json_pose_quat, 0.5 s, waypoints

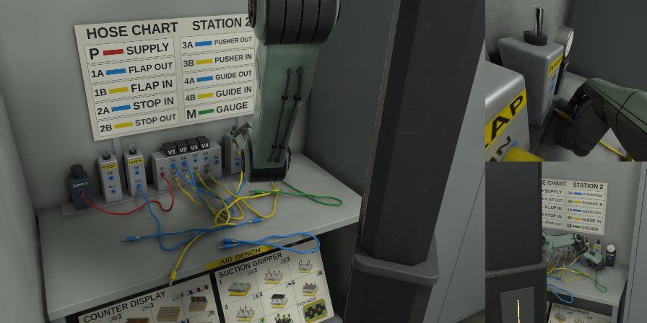R 277 -632 2, 23 -25 -94, -74 -67 0, 9, tips 22 36 129, 24 77 131, 8 53 89, -13 49 80. Base. Camera -57 642 733, 28 -84 -46, -95 -32 0
{"arm": {"position": [0.277, -0.632, 0.002], "rotation": [0.070, 0.901, -0.398, 0.158], "gripper": 0.009, "thumb": [0.022, 0.036, 0.129], "index": [0.024, 0.077, 0.131], "middle": [0.008, 0.053, 0.089], "ring": [-0.013, 0.049, 0.080]}, "base": [0.000, 0.000, 0.000]}

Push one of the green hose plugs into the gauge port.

{"arm": {"position": [0.291, -0.613, 0.015], "rotation": [0.061, 0.901, -0.398, 0.161], "middle": [0.008, 0.053, 0.088], "ring": [-0.014, 0.049, 0.079]}}
